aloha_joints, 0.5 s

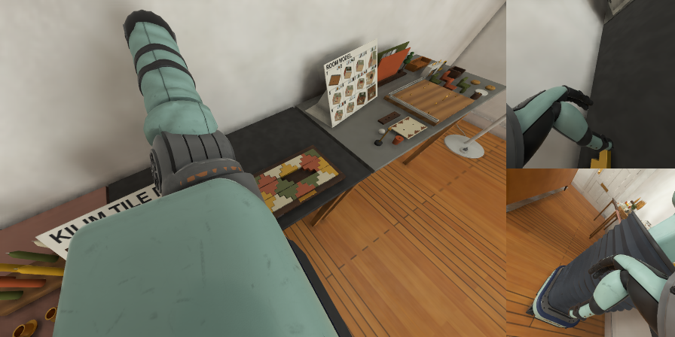R joints 51 64 -78 115 129 -95 -83, 253 -232 65, 0 0 -100, -98 22 0, 65, tips 13 1 105, 18 78 105, 3 78 105. L joints -24 110 -81 105 101 58 6, 9 643 66, 1 0 -100, -70 -71 0, 66, tips 13 0 105, 18 -78 106, 4 -78 105. Torso joints 316. Base. Head 66 54. Camera 49 68 634, 19 54 -82, 91 -41 -5
[-0.418, 1.916, -1.419, 1.832, 1.757, 1.004, 0.110, 0.81, 0.013, 0.000, 0.105, 0.018, -0.078, 0.106, 0.004, -0.078, 0.105, 0.889, 1.114, -1.355, 2.005, 2.245, -1.664, -1.447, 0.80, 0.013, 0.001, 0.105, 0.018, 0.078, 0.105, 0.003, 0.078, 0.105, 0.316, 0.000, 0.000, 0.000, 1.151, 0.944]

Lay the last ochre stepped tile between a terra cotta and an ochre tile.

[-0.417, 1.879, -1.448, 1.867, 2.331, 0.881, 0.276, 0.82, 0.013, 0.001, 0.105, 0.018, -0.078, 0.106, 0.004, -0.078, 0.105, 0.889, 1.114, -1.355, 2.005, 2.245, -1.664, -1.447, 0.80, 0.013, 0.001, 0.105, 0.018, 0.078, 0.105, 0.003, 0.078, 0.105, 0.316, 0.000, 0.000, 0.000, 1.151, 0.944]
